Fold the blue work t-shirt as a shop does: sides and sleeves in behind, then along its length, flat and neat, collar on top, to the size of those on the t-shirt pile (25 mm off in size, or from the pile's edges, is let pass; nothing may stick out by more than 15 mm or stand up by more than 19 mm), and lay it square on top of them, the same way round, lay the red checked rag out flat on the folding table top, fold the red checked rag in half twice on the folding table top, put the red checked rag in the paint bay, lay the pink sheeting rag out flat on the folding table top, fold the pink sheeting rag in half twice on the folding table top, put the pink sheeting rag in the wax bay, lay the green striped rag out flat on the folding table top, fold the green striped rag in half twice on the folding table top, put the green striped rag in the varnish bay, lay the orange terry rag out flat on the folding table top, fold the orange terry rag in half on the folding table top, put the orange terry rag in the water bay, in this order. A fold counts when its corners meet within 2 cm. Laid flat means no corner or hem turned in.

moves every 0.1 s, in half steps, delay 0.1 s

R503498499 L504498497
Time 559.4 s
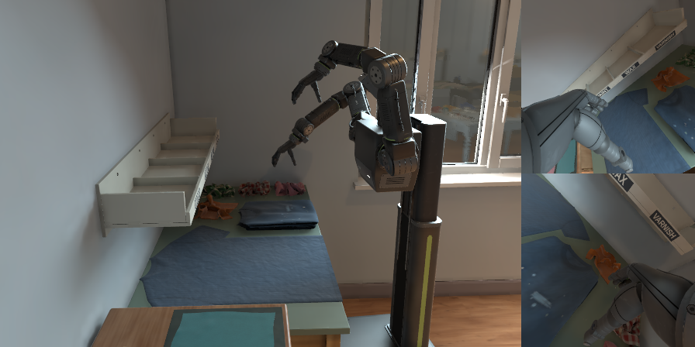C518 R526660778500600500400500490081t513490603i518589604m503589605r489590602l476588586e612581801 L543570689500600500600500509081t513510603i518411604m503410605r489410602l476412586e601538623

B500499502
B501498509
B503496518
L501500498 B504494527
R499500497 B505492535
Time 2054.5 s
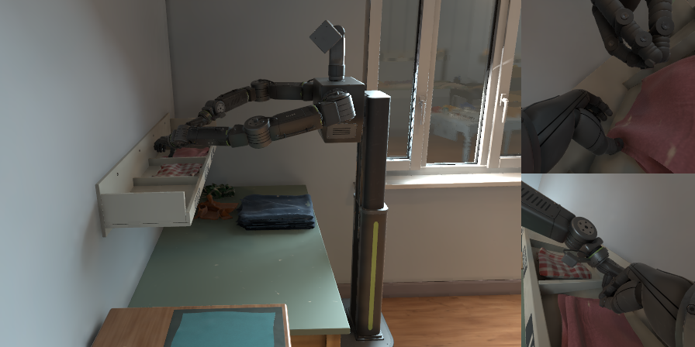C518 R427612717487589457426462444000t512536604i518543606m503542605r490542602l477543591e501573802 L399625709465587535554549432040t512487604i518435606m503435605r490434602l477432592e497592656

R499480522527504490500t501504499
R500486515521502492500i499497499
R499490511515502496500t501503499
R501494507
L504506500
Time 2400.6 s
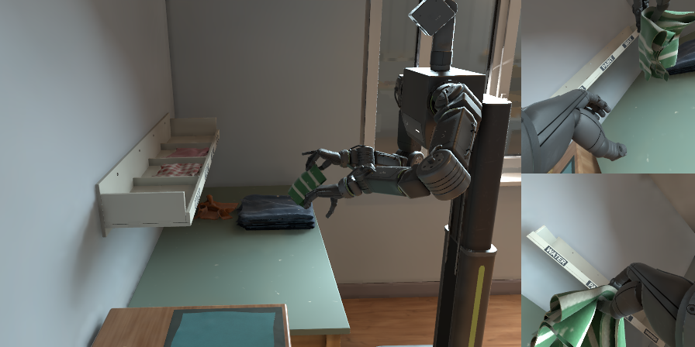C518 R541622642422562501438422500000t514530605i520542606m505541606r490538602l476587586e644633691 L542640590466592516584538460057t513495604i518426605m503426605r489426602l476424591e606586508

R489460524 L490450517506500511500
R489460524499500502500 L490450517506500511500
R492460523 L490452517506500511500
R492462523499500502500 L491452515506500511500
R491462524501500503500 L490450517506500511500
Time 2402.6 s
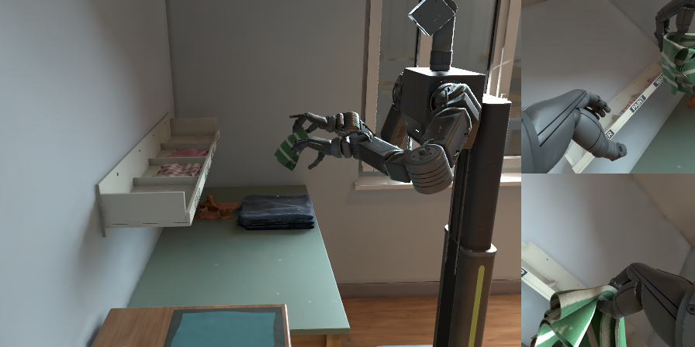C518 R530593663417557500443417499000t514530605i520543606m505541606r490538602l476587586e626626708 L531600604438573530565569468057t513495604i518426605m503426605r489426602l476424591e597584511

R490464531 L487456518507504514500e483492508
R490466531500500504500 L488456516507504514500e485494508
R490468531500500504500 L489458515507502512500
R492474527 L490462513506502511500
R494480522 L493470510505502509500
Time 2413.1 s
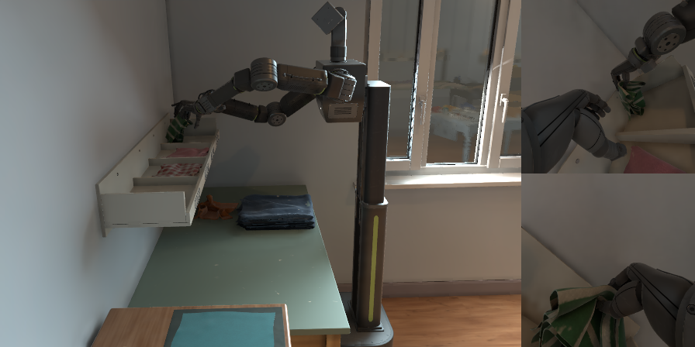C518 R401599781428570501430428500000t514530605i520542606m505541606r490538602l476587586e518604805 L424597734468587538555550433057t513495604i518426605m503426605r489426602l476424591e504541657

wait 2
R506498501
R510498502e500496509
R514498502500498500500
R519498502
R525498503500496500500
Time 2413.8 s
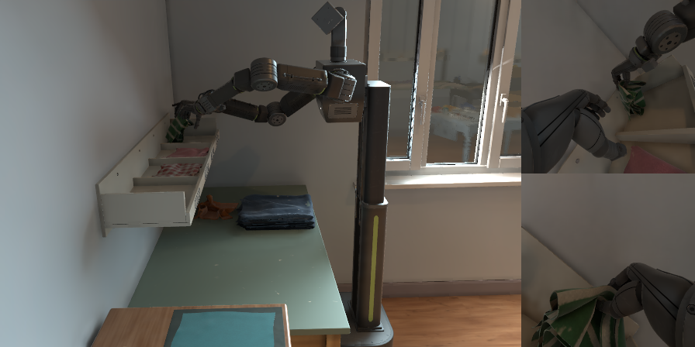C518 R402599781428570500430428500000t514530605i520542606m505541606r490538602l476587586e519604807 L424597734468587538555550433057t513495604i518426605m503426605r489426602l476424591e504541657

R530500503
R532500502498496499500
R533502500498496499500
R534504498
R534506498
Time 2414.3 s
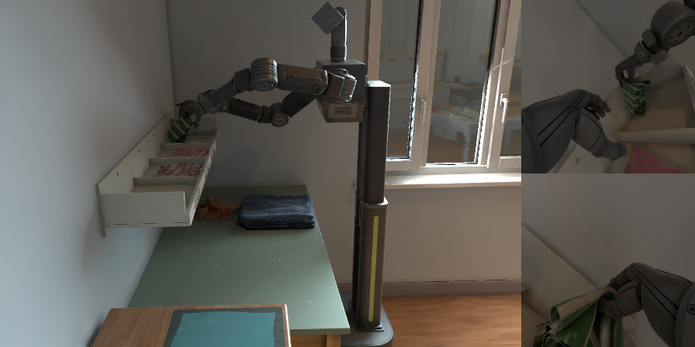C518 R409600781429570498430428498000t514530605i520542606m505541606r490538602l476587586e523607811 L424597734468587538555550433057t513495604i518426605m503426605r489426602l476424591e504541657

R533508500500498500500
R531512499
R529514500500498500500
R529514500
R529514500500498500500
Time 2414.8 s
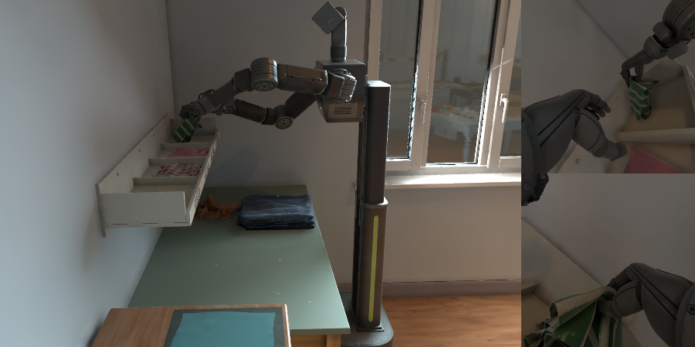C518 R414602781429570497430429497000t514530605i520542606m505541606r490538602l476587586e528610814 L424597734468587538555550433057t513495604i518426605m503426605r489426602l476424591e504541657

R529514500
R528516497
R527516499501500498500
R528516497
R525518498500500496500
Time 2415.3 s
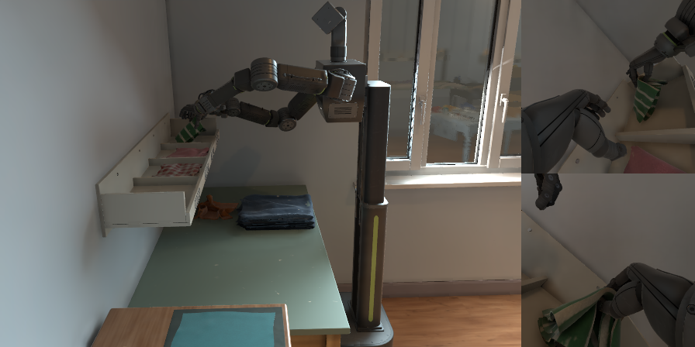C518 R419605781429570497430429497000t514530605i520542606m505541606r490538602l476587586e532613815 L424597734468587538555550433057t513495604i518426605m503426605r489426602l476424591e504541657

R525520498500500496500
R525520498501500494500
R525520498501500494500
R525520498501500494500
R523520498500500491500
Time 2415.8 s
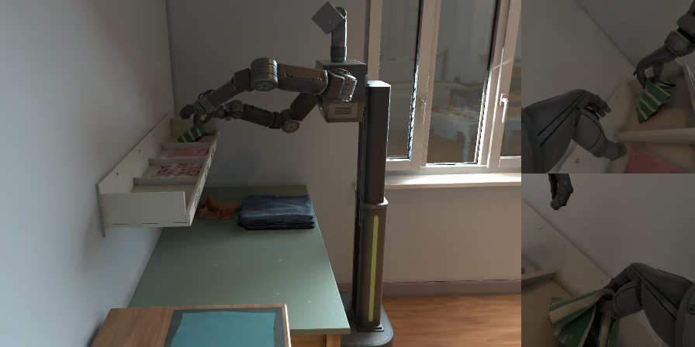C518 R424610781431573497427431497000t514530605i520542606m505541606r490538602l476587586e536615817 L424597734468587538555550433057t513495604i518426605m503426605r489426602l476424591e504541657

R522520499501500489500
R519518498501500487500
R516516499501500489500
R512512499500500491500
R509508500499500493500
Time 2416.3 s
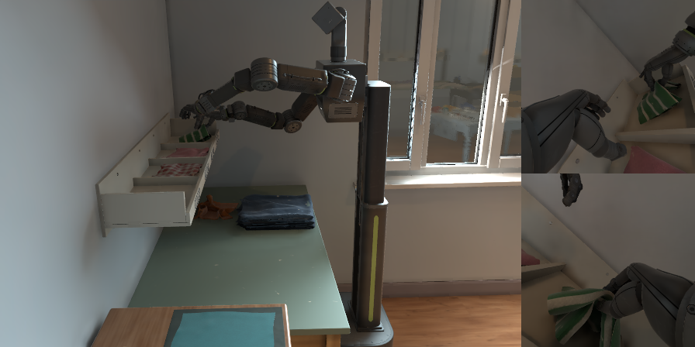C518 R428614781437578498422437497000t514529605i520542606m505541606r490538602l476587586e537616818 L424597734468587538555550433057t513495604i518426605m503426605r489426602l476424591e504541657

hold
R504500500
hold
hold
R503494499501500498500
R500492500
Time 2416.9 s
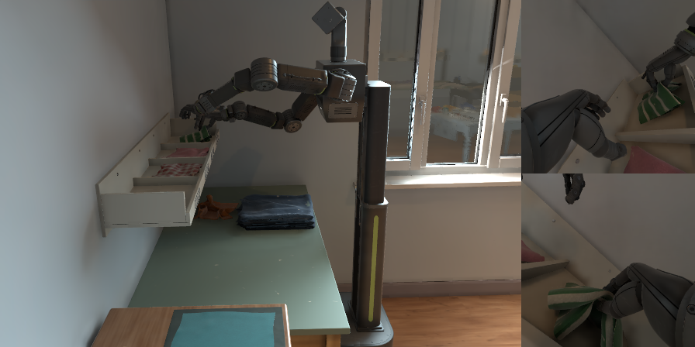C518 R429615781439579497421439497000t514529605i520542606m505541606r490538602l476587586e537616818 L424597734468587538555550433057t513495604i518426605m503426605r489426602l476424591e504541657

R496486500502500496500
R492482498501500494500
R487476499501500489500
R485472500501500487500e462468506
R483470499500500485500
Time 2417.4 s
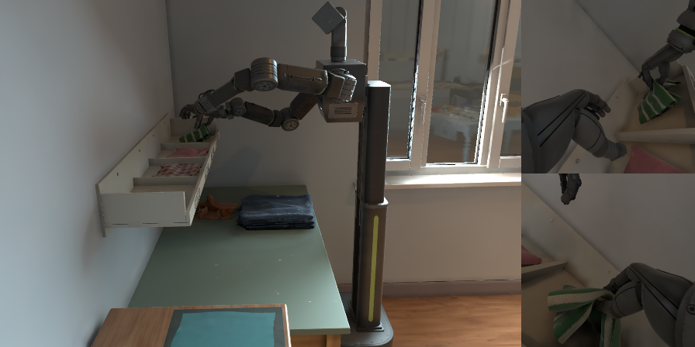C518 R426612781443582498418443496000t514530605i520542606m505541606r490538602l476587586e533612819 L424597734468587538555550433057t513495604i518426605m503426605r489426602l476424591e504541657

R482468500500500485500
R480468500501500483500
R480468500502500481500
R478468499500500480500
R478468501500500480500
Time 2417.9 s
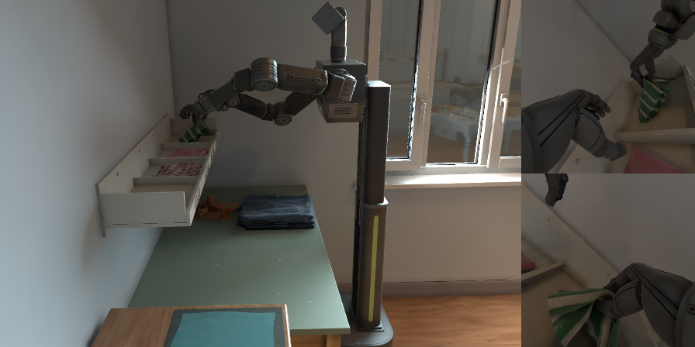C518 R422606781454589499411454496000t514530605i520542606m505541606r490538602l476587586e524605818 L424597734468587538555550433057t513495604i518426605m503426605r489426602l476424591e504541657

R478468501501500478500
R480468500501500478500
R480468500501500478500
R481466498499500478500
R481466498500500476500
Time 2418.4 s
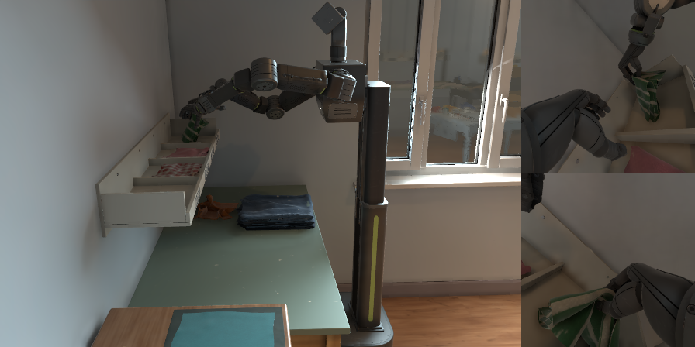C518 R417599781470595499405470496000t514530605i520542606m505541606r490538602l476587586e515596814 L424597734468587538555550433057t513495604i518426605m503426605r489426602l476424591e504541657

R481466498500500476500
R483468499502500477500
R487470500501500478500
R492476498500500485500
R496482500501500489500
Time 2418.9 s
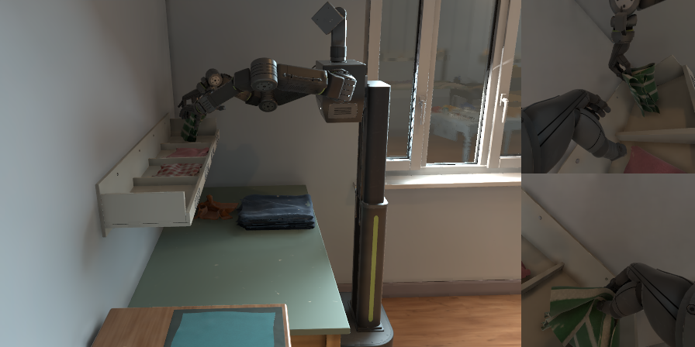C518 R414594781485599499401485495000t514530605i520542606m505541606r490538602l476587586e508585809 L424597734468587538555550433057t513495604i518426605m503426605r489426602l476424591e504541657

hold
hold
hold
hold
hold
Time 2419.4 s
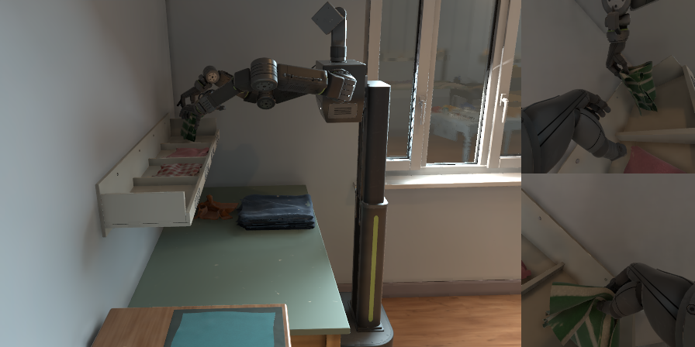C518 R414593781486599500401486495000t514530605i520542606m505541606r490538602l476587586e507583808 L424597734468587538555550433057t513495604i518426605m503426605r489426602l476424591e504541657

hold
hold
hold
hold
hold
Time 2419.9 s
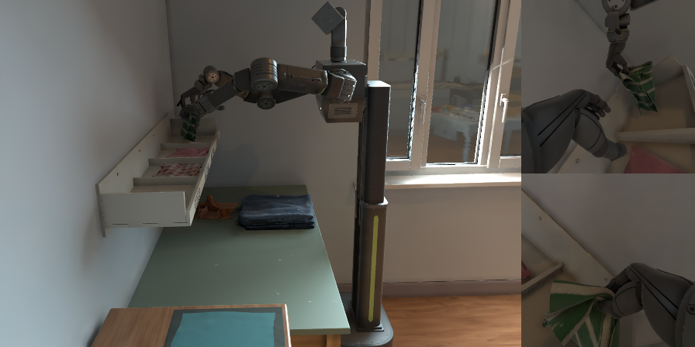C518 R414593781486599500401486495000t514530605i520542606m505541606r490538602l476587586e507583808 L424597734468587538555550433057t513495604i518426605m503426605r489426602l476424591e504541657

hold
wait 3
R507492499
R509488500499500502500
R515480500500500504500e504494515
R522474501500500509500e508496526
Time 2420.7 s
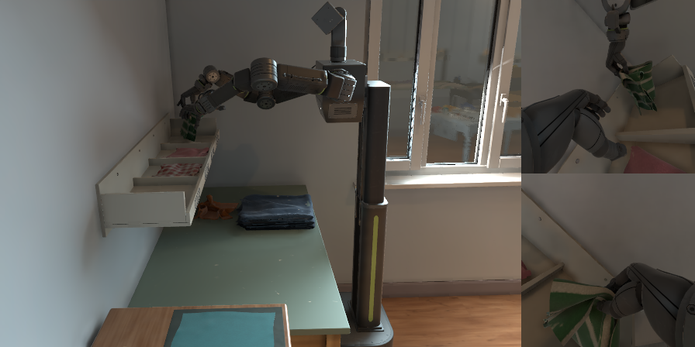C518 R414592781486599500401486496000t514530605i520542606m505541606r490538602l476587586e507583809 L424597734468587538555550433057t513495604i518426605m503426605r489426602l476424591e504541657

R530468503499500511500e514496537
R539466503499500513500e516496545
R546468501498500514500e522496552
R551474500500498515500e527496557
R554482499500498515500e530496558
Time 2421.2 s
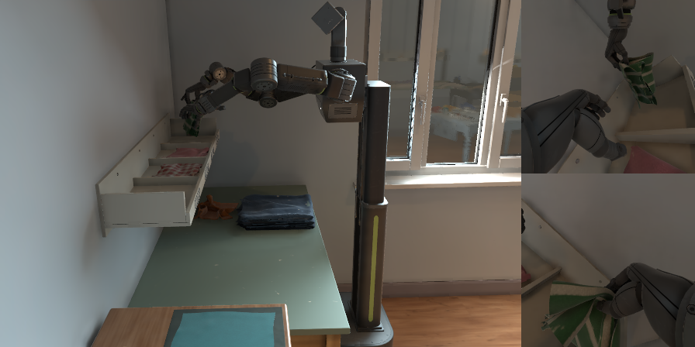C518 R421586782476597499403476496000t514530605i520542606m505541606r490538602l476587586e511583819 L424597734468587538555550433057t513495604i518426605m503426605r489426602l476424591e504541657

R556486498500500515500e532494559
R556492498498500514500e535494558
R558494498498500514500e534490555
R558496498499498513500e536488554
R560498499499498513500e537494548
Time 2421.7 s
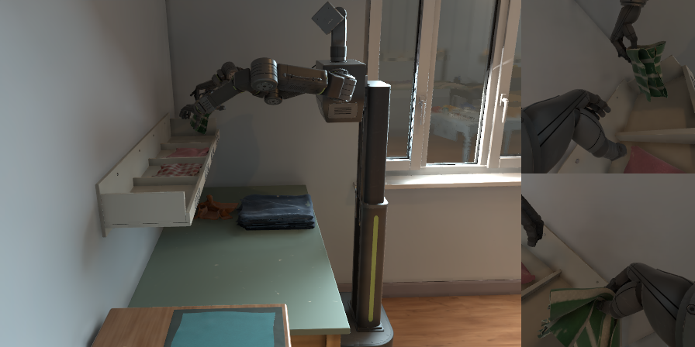C518 R431584782466594499406466496000t514530605i520542606m505541606r490538602l476587586e519582832 L424597734468587538555550433057t513495604i518426605m503426605r489426602l476424591e504541657

R560498499499500513500
R560498499499500513500
R558500498499500511500
R556502498501500512500
R555504495499500511500
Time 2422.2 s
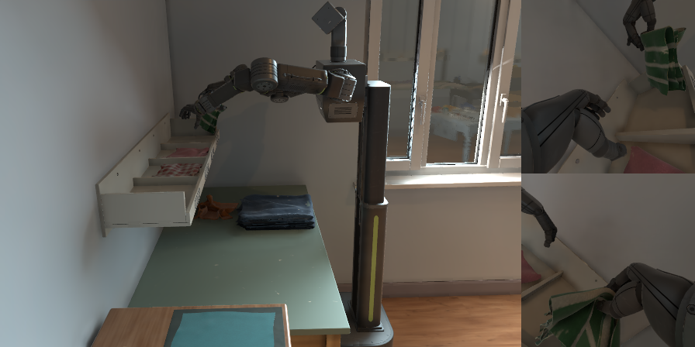C518 R443584782457590498410457496000t514530605i520542606m505541606r490538602l476587586e526583839 L424597734468587538555550433057t513495604i518426605m503426605r489426602l476424591e504541657

R555506495499500511500
R554506497500500509500
R554512497501500507500
R546522497499500502500
R537532495499500497500
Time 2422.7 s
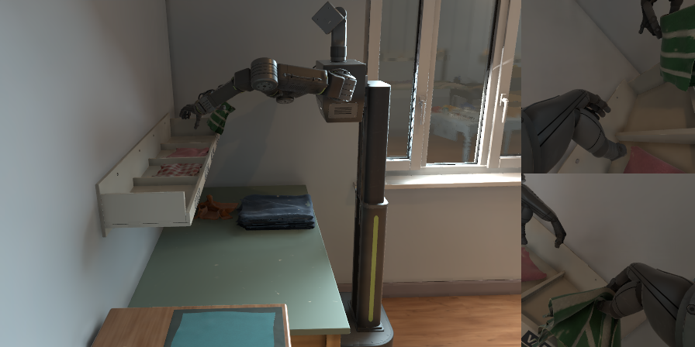C518 R454586781451587498413451496000t514530605i520542606m505541606r490538602l476587586e533585844 L424597734468587538555550433057t513495604i518426605m503426605r489426602l476424591e504541657

R528540497499500493500
R521546499501500489500
R512548499501500487500e506506501
R507550499501500487500e504506500
R504550497501500487500
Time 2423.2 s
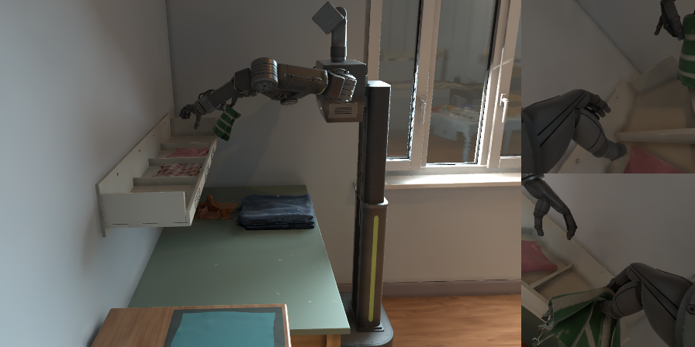C518 R457595781456590498410456496000t514530605i520542606m505541606r490538602l476587586e536587845 L424597734468587538555550433057t513495604i518426605m503426605r489426602l476424591e504541657

R501550498500500487500
R499546497500500487500
R498540499501500489500
R498530499502500492500
R498520499501500494500
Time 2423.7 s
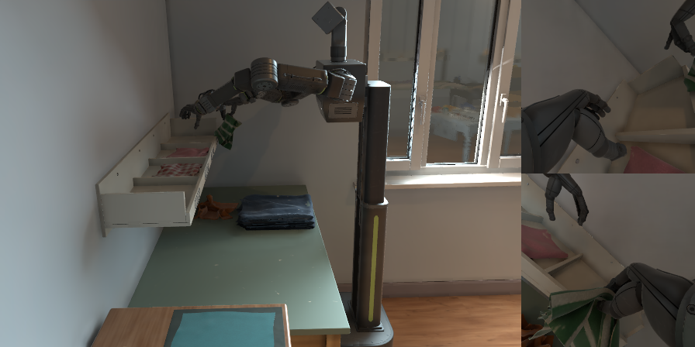C518 R457605781464593499407464496000t514530605i520542606m505541606r490538602l476587586e536589844 L424597734468587538555550433057t513495604i518426605m503426605r489426602l476424591e504541657

R500512500
hold
R503500499
hold
hold
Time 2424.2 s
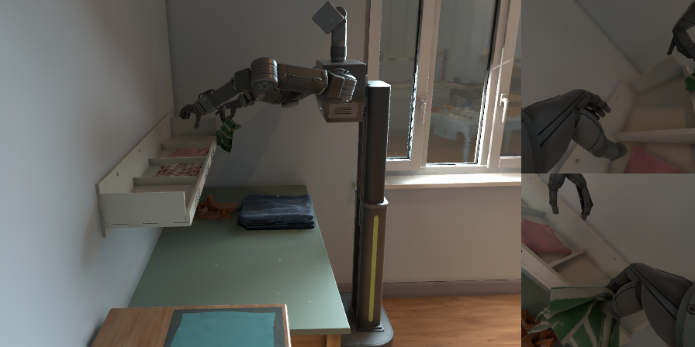C518 R457607781466594499406466496000t514530605i520542606m505541606r490538602l476587586e536590844 L424597734468587538555550433057t513495604i518426605m503426605r489426602l476424591e504541657

hold
hold
R502498496
hold
hold
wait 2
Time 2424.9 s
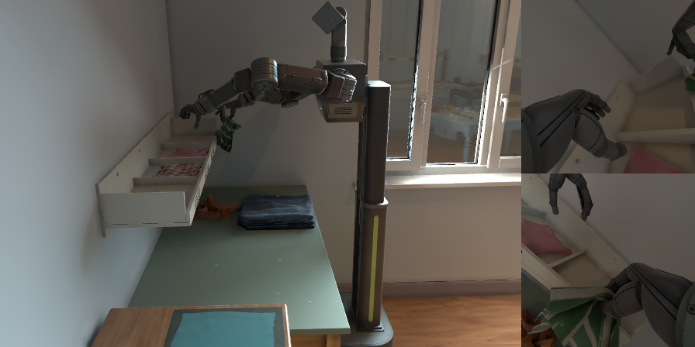C518 R457607781466594499406466496000t514530605i520542606m505541606r490538602l476587586e536590843 L424597734468587538555550433057t513495604i518426605m503426605r489426602l476424591e504541657

hold
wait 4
R500500500
R496502498501500498500
R491506500
R485508500500500496500
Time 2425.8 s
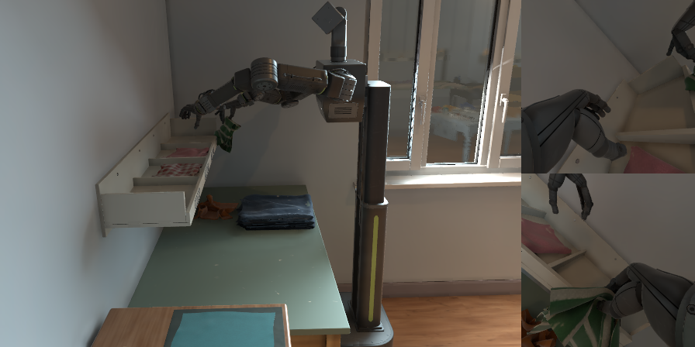C518 R455608781467594499406467496000t514530605i520542606m505541606r490538602l476587586e536590843 L424597734468587538555550433057t513495604i518426605m503426605r489426602l476424591e504541657

R480512500500498496500
R478512499500498496500
R476514500500500496500
R473514501501500494500
R471512500501500494500
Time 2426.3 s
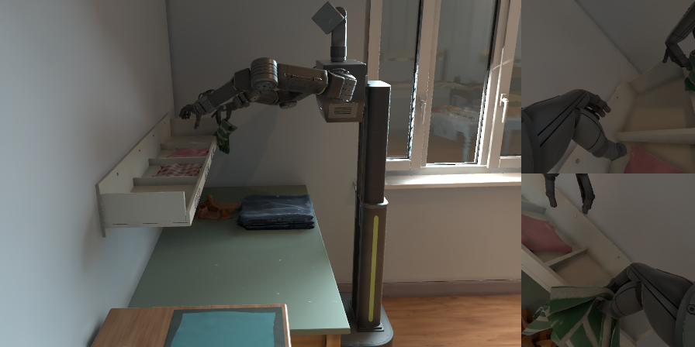C518 R450611781471596499404471495000t514530605i520542606m505541606r490538602l476587586e533591841 L424597734468587538555550433057t513495604i518426605m503426605r489426602l476424591e504541657

R472510498501500494500
R470508497500500496500
R470508497500500496500
R470506499501500494500
R469504501501500494500
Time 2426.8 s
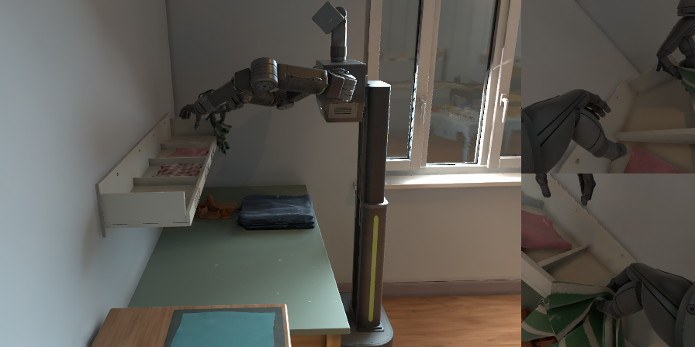C518 R444613781476597499403476495000t514530605i520542606m505541606r490538602l476587586e529591837 L424597734468587538555550433057t513495604i518426605m503426605r489426602l476424591e504541657

R470504499501500494500
R470504499500500496500
R471504500500500496500
R471504500500500496500
R471504500
